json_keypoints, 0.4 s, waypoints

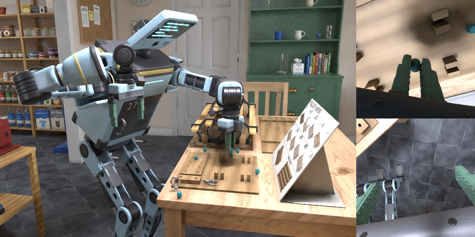R 402 -380 1007, 0 0 -100, 0 -100 0, 110. L 589 -11 841, 0 0 -100, 15 99 0, 15. Base. Camera 1142 -1098 1250, -58 78 -23, 80 59 -2
{"right": {"points": [401.5, -380.1, 1126.7, 401.6, -315.1, 1006.7, 401.6, -445.1, 1006.7]}, "left": {"points": [589.0, -11.4, 960.9, 591.4, 6.0, 840.9, 586.0, -28.1, 840.8]}, "base": [0.0, 0.0, 0.000]}

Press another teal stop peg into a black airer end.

{"right": {"points": [401.5, -379.7, 1126.7, 401.7, -314.8, 1006.7, 401.7, -444.8, 1006.8]}, "left": {"points": [589.0, -10.9, 971.9, 590.3, -0.5, 851.9, 587.2, -20.6, 851.9]}, "base": [0.0, 0.1, 0.000]}
